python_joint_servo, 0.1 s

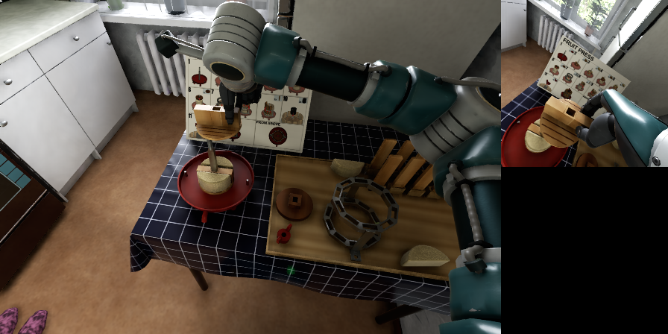R joints 92 22 -77 104 57 -95 87, 555 56 277, 2 12 -99, 99 -13 1, 15, tips 16 32 124, 23 62 125, 6 62 125, -10 43 56, -22 42 51. Torso joints 629. Base. Camera 132 0 597, 65 2 -76, 4 -100 0
arm.servo_j([1.602, 0.379, -1.337, 1.813, 0.999, -1.661, 1.512])
arm.gripper.move(0.015)
arm.move_thumb(0.016, 0.032, 0.124)
arm.move_index(0.023, 0.062, 0.125)
arm.move_middle(0.006, 0.062, 0.125)
arm.move_ring(-0.010, 0.043, 0.056)
arm.move_little(-0.022, 0.042, 0.051)
torso.move(0.629)
base.move(0.000, 0.000, 0.000)

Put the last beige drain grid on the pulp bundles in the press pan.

arm.servo_j([1.590, 0.325, -1.344, 1.819, 0.968, -1.674, 1.571])
arm.gripper.move(0.000)
arm.move_thumb(0.017, 0.052, 0.117)
arm.move_index(0.022, 0.052, 0.122)
arm.move_middle(0.006, 0.053, 0.121)
arm.move_little(-0.021, 0.041, 0.051)
